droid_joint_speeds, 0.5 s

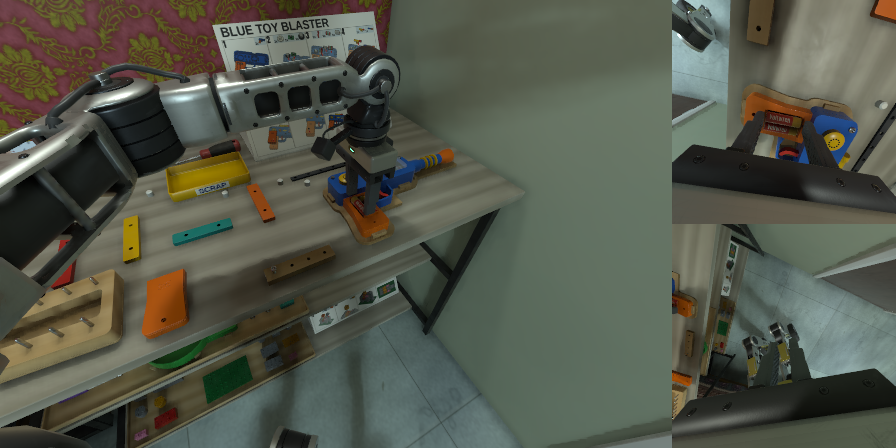R joints -6 132 34 111 -43 94 -126, 322 -269 287, 0 0 -100, -26 -97 0, 15. L joints 88 16 -86 73 -93 93 6, 516 55 55, 0 0 -100, 77 63 0, 53. Torso joints 306. Base. Head 12 45. Camera 119 17 381, 69 15 -71, 21 -98 0

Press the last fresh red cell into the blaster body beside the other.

[0.00, 0.00, 0.00, 0.00, 0.00, 0.00, 0.00, 0.86, 0.01, 0.00, 0.00, -0.01, 0.00, 0.01, 0.00, 0.55, 0.000, 0.000, 0.000, 0.000, 0.00, 0.00]
